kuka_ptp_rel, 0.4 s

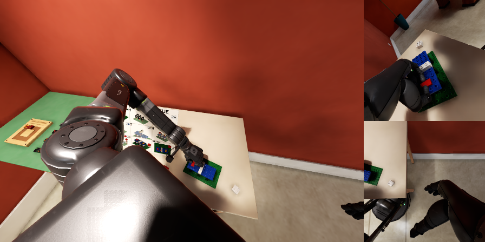R joints 67 79 -65 111 -80 84 -144, 332 -329 309, -57 29 -77, 82 8 -57, 96, tips 15 -12 123, 21 106 124, 4 106 125, -13 107 122, -28 104 102. L joints 70 55 -126 117 38 -15 14, 263 142 57, 0 -3 -100, -25 97 -3, 4, tips 18 -33 106, 19 -59 108, 6 -45 62, -10 -43 56, -22 -42 51. Torso joints 398. Base. Head 40 52. Camera 47 47 723, 47 40 -79, 64 -77 0

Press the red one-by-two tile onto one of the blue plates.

R: PTP_REL {A1 0.10, A2 0.11, A3 0.10, A4 0.01, A5 0.13, A6 0.17, A7 -0.05}
L: PTP_REL {A1 0.44, A2 0.35, A3 0.03, A4 0.87, A5 0.12, A6 -0.55, A7 0.04}
L: GRIP(6.4)
L: SET_thumb({thumb_x -1.8, thumb_y 10.1, thumb_z 4.0})
L: SET_index({index_x -0.3, index_y -9.8, index_z 3.8})
